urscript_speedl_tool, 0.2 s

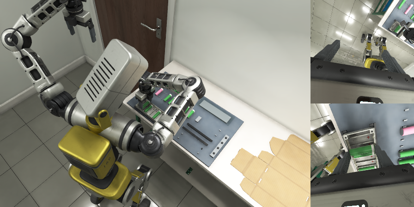R -39 1020 760, 0 100 0, 67 1 74, 64. L -324 628 854, 0 100 0, 90 0 -44, 110. Base. Camera 1076, 1 80 60, 100 -2 0

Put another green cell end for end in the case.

speedl(in_tool([-0.005, 0.002, 0.012, 0.00, 0.00, -0.01]), a=5) # right
rq_move(114) # right
speedl(in_tool([0.000, 0.000, 0.000, 0.00, 0.00, 0.00]), a=5) # left
rq_move(0) # left
set_base([0.000, 0.000, 0.00])
